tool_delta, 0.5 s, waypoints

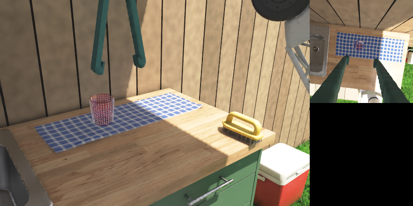R -118 247 958, 0 100 0, 80 0 59, 135. Camera 491, 0 37 93, 100 -1 0

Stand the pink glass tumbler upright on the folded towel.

done
